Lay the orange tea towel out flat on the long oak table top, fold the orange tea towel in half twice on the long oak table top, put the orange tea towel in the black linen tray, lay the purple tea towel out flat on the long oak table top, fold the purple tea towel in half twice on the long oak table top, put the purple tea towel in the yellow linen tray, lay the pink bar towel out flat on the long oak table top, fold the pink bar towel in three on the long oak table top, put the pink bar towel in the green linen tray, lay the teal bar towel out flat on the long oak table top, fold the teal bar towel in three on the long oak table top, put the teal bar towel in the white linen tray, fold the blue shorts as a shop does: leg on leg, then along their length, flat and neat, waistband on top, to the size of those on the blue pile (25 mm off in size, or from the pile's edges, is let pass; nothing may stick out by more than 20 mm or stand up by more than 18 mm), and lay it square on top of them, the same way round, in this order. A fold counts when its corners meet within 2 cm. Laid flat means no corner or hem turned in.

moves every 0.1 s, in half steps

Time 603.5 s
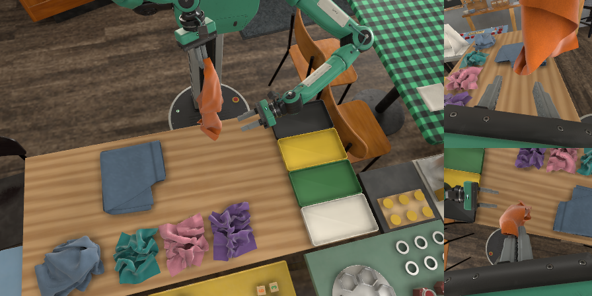C566 R494691400518594471414500448002e393622425 L528764388409532473484534593050e645729465

R497498510500516500500e505504490 L492502495
hold
hold
hold
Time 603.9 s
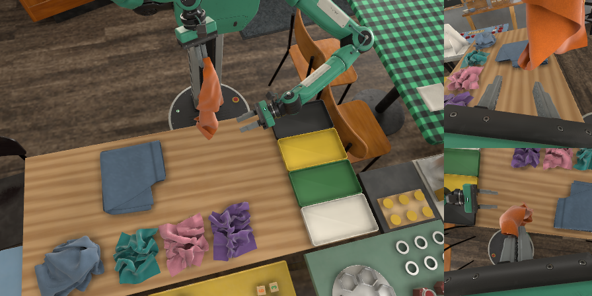C566 R494691401516594470412500453002e393622424 L527764387410533472484535592050e644728464

hold
hold
hold
hold
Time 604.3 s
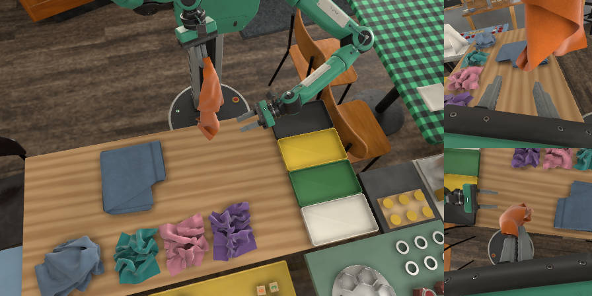C566 R494691401516594470412500452002e393622424 L527764387410533472484535592050e644728464

hold
hold
hold
hold
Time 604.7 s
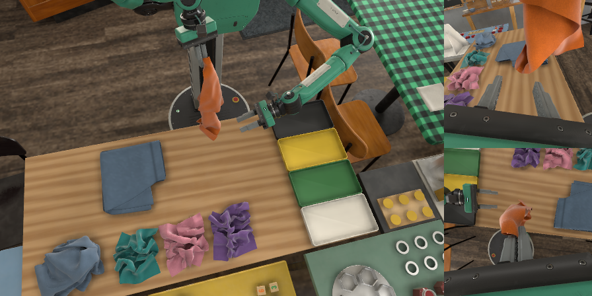C566 R494691401516594470412500452002e393622424 L527764387410533472484535592050e644728464

hold
hold
hold
hold
